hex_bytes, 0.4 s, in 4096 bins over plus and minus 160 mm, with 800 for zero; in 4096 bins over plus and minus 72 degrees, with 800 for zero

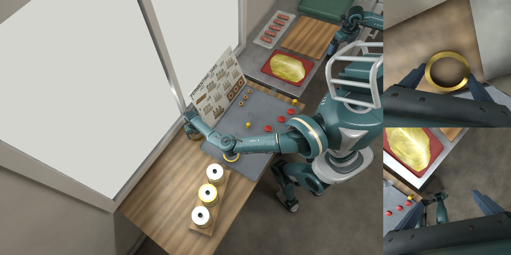R 617 1115 1030, 0 100 0, 94 0 34, 110. L -197 1384 719, 0 100 0, 94 0 35, 91. Base. Camera 1400, -14 87 48, 99 16 0

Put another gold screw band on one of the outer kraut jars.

8008008008008008000007607946C78018057D6410800800800
